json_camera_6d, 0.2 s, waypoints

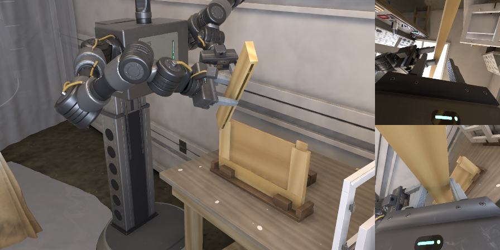R 118 -90 995, 82 12 57, 14 90 -40, 56. L 112 -131 1062, 17 73 -66, 98 -9 16, 50. Camera 731, -2 -92 -39
{"right": {"position": [0.118, -0.090, 0.995], "rotation": [0.561, -0.408, -0.720, 0.141, 0.905, -0.402], "gripper": 0.056}, "left": {"position": [0.112, -0.131, 1.062], "rotation": [-0.060, 0.681, 0.730, 0.983, -0.086, 0.161], "gripper": 0.050}}

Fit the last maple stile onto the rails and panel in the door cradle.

{"right": {"position": [0.118, -0.091, 0.995], "rotation": [0.560, -0.408, -0.721, 0.142, 0.905, -0.402], "gripper": 0.036}, "left": {"position": [0.117, -0.113, 1.046], "rotation": [-0.054, 0.686, 0.725, 0.985, -0.084, 0.153], "gripper": 0.050}}
